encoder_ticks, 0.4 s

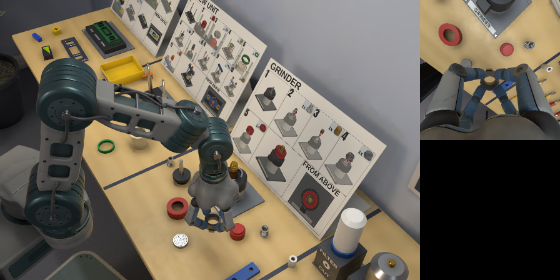R joints 95 -53 9 118 0 52 65, 290 -384 927, 0 0 -100, -29 -96 0, 34, tips 0 -27 156, 26 0 156, 0 26 156, -27 0 156. Torso joints 569. Base. Camera -221 -796 1845, 54 45 -71, 64 -77 0
3128,1446,2153,3392,2046,2645,2789,34,0,-27,156,26,0,156,0,26,156,-27,0,156,569,0,0,2048

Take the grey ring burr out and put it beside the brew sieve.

3174,1450,2272,3459,2045,2461,2924,19,0,-16,152,7,0,148,0,9,148,-10,0,148,569,0,0,2048
